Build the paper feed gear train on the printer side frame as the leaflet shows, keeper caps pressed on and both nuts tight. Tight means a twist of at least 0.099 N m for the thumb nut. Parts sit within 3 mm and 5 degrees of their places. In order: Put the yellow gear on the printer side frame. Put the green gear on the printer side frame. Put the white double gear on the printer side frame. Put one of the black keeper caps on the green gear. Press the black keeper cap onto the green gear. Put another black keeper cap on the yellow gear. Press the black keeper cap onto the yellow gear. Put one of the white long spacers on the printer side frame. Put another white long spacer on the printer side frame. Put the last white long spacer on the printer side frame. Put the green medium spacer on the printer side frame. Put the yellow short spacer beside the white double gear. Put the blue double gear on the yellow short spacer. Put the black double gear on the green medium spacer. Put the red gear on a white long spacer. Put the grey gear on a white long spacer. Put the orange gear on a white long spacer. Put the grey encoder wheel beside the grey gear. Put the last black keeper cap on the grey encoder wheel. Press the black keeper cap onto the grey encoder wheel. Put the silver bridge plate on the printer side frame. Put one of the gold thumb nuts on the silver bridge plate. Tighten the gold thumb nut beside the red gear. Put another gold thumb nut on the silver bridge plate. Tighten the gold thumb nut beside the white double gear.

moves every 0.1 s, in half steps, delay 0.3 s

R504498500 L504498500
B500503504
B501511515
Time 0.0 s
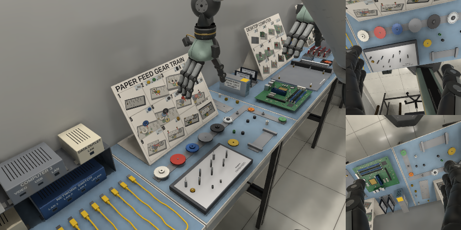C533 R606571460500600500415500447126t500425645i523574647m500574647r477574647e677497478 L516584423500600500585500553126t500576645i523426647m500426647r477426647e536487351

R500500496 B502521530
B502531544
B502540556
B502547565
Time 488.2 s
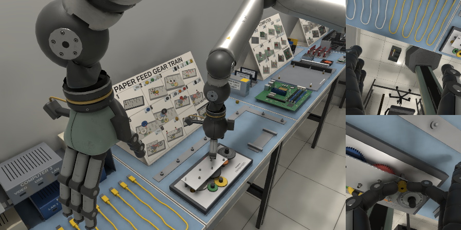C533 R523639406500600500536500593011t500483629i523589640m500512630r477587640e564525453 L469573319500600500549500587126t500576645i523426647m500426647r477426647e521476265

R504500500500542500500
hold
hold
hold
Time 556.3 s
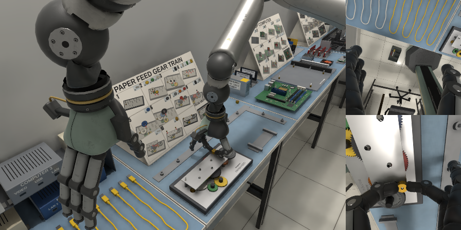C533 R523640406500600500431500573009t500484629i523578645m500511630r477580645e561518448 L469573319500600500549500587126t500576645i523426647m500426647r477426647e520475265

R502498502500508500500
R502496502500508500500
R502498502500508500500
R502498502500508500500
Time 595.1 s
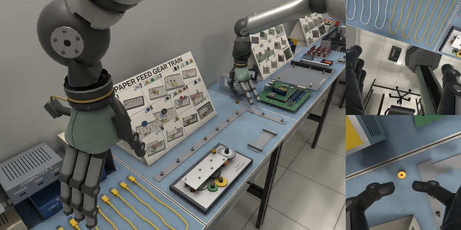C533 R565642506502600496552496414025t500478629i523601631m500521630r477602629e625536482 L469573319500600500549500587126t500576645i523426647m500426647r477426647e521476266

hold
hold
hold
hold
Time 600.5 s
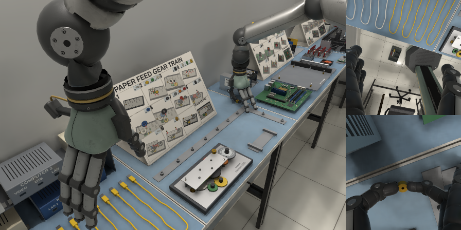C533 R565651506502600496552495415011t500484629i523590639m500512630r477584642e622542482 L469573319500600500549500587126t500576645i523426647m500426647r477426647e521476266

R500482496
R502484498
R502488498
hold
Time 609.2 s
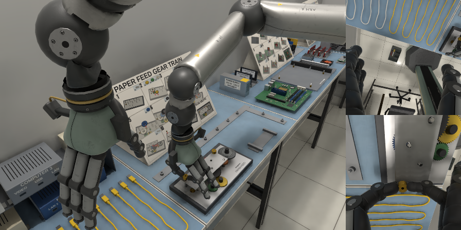C533 R499638377504600496581495442010t500484629i523588641m500512630r477583643e546536426 L469573319500600500549500587126t500576645i523426647m500426647r477426647e521476265

R504502502
hold
hold
hold
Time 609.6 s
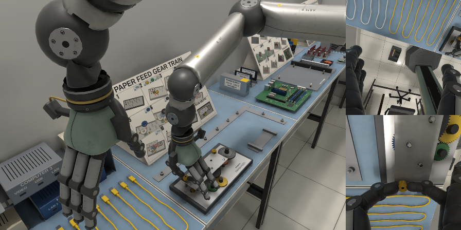C533 R499638377504600497581495442010t500484629i523588641m500512630r477583643e546536426 L469573319500600500549500587126t500576645i523426647m500426647r477426647e521476265

hold
R502500502500508500500
R502500500500516500500
R502498500500526500500
R502498502500532500500
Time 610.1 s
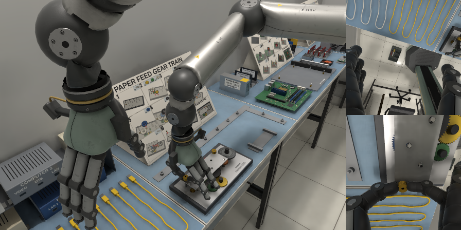C533 R499639377504600496580495440010t500484629i523588641m500512630r477583643e546537426 L469573319500600500549500587126t500576645i523426647m500426647r477426647e521476265

R502498502500534500500
R502498502500536500500
R502500500500536500500
R502500502500536500500e500506504
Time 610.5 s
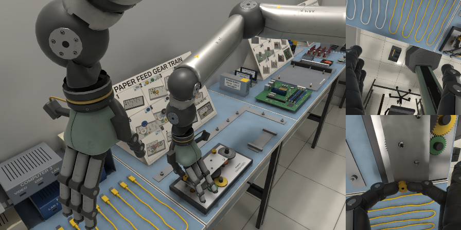C533 R499639377503600496565495424010t500484629i523588641m500512630r477583643e546539428 L469573319500600500549500587126t500576645i523426647m500426647r477426647e521476265

R502500502500536500500e500496500
R502498502500536500500e500490498
R502498502500534500500e500496502
R502498502500536500500e500506504
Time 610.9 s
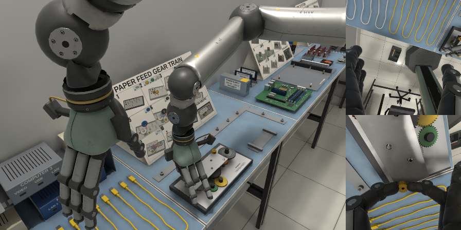C533 R499639377502600495542495409010t500484629i523588641m500513630r477583643e546540429 L469573319500600500549500587126t500576645i523426647m500426647r477426647e521475266

R502498502500536500500e502510502
R502500502500536500500
R502498502500534500500
R500498502500534500500e498500500
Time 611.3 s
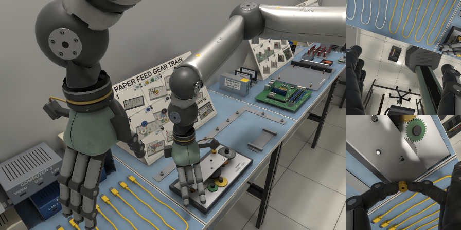C533 R499639377501600495516495401011t500484629i523588641m500513630r477583643e547540429 L468573319500600500549500587126t500576645i523426647m500426647r477426647e521476266

R500500502500536500500e498490496
R500500502500536502500e500492498
R502500502500536502500
R502498502500534500500
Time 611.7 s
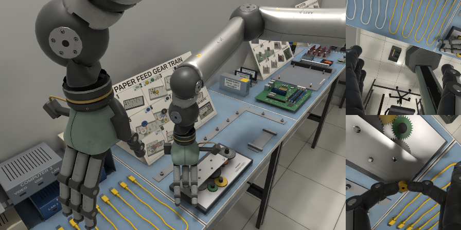C533 R499638377500600495493495400011t500484629i523588641m500513631r477583643e547541430 L469572319500600500549500587126t500576645i523426647m500426647r477426647e521476266

R502500502500536500500
R500500502500536500500e500500496
R502500502500536500500e498490496
R502500502500536500500e498494498
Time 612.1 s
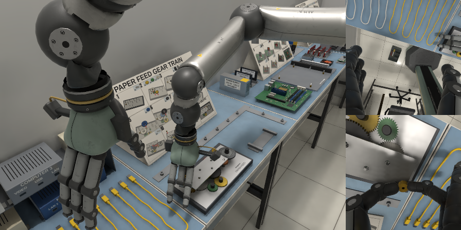C533 R499639377498600495467495406011t500484629i523588641m500513630r477583643e547541430 L469573319500600500549500587126t500576645i523426647m500426647r477426647e521475266

R502500502500536500500
R502500502500536500500
R502498502500534500500
R502498500500534500500e498498496
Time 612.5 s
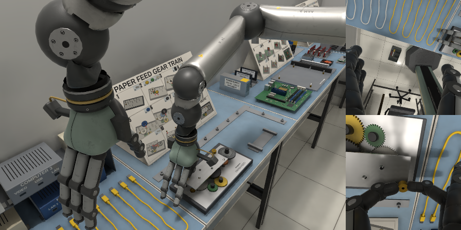C533 R499639377497600496440495420011t500484628i523588641m500513630r477583643e547540430 L469573319500600500549500587126t500576645i523426647m500426647r477426647e520475266

R502500500500536500500e496488492
R502498502500536500500e498494494 Le496500504
R502498502500534500500e498504498
R502500502500534500500e498508500
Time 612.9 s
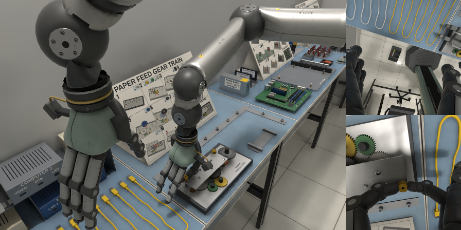C533 R499639377496600498421495439011t500484629i523588641m500513630r477583643e547540430 L469573319500600500549500587126t500576645i523426647m500426647r477426647e521475266

R502498502500536500500e498498496
R504500502500536500500e498490494
R502498502500536500500e498494496
R502498502500534500500e498504498
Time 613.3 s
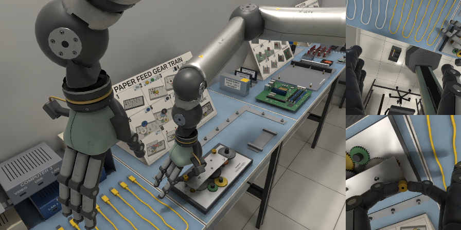C533 R499639377496600498409495459010t500484629i523588641m500512630r477583643e547541430 L469573319500600500549500587126t500576645i523426647m500426647r477426647e520475266

R502500502500534500500
R502500502500534500500
R502498502500528500500
R502498502500520502500
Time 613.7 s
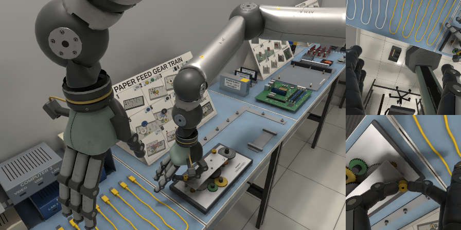C533 R499639377496600500401496484011t500484629i523588641m500513630r477583643e547540429 L469573319500600500549500587126t500576645i523426647m500426647r477426647e521476266

R502500502500510502500
R502500502500504500500
hold
hold
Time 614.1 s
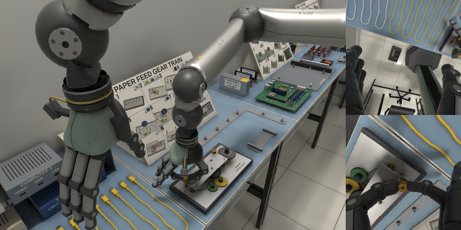C533 R499639377495600501400495503011t500484629i523588641m500512630r477583643e546542429 L469573319500600500549500587126t500576645i523426647m500426647r477426647e521475266

Rt500501500i500502499m500497499
Rt500501500i500501500m500499500
Rt500499500m500501500
hold
Rt500498500m500501500
Rm500502500
Rt500496500i500501499m500504500
Rt500496500
Rt500497500i500503498r500502499
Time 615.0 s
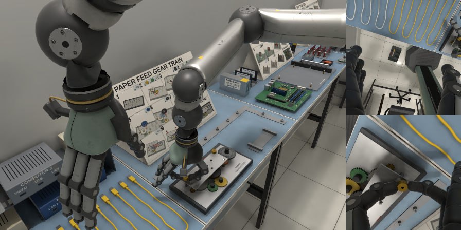C533 R499639377495600501400495504014t500482629i523587641m500514631r477583643e546542429 L469573319500600500549500587126t500576645i523426647m500426647r477426647e521475266

Rt500499500i500510493m500502500r500511494
R502498502500500498500t500501500i500514490r500513492
R502498502498500492500t500501500r500513491e495490486 Le496502506
R502498500497488490500i500507495r500509493e493478480
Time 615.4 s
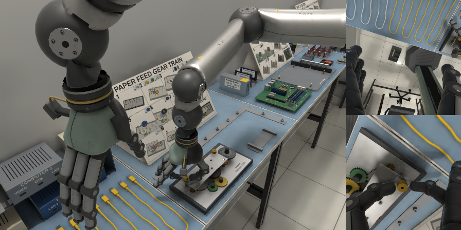C533 R499639377495600501400495503021t500479629i523585642m500517631r477584642e546542429 L469573319500600500549500587126t500576645i523426647m500426647r477426647e521475266

R502498500500470496500i500504496r500508494e495476484
R502498498500446500500i500504496e497478490
R504498498500422500500i500505495e497476488
R504498500500408500500i500505496r500501499
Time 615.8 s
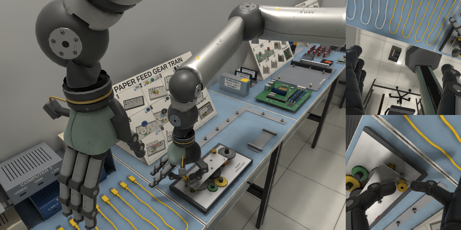C533 R498639377500600500400500493021t500480629i523597634m500518631r477600632e545538426 L468573319500600500549500587126t500576645i523426647m500426647r477426647e521476266

R504498502500404500500
R504498502500404500500r500502498
R502498500498404500500
R504498500498404500500
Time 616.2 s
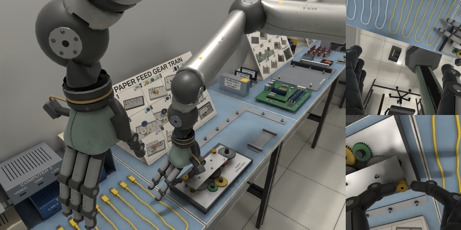C533 R499639377500600500419500441021t500480629i523603629m500518631r477601631e545534424 L469573319500600500549500587126t500576645i523426647m500426647r477426647e521476266

R504498502500402502500
R504498502500402502500r500503497
R504498500500402500500
R504498500500402500500e499484486
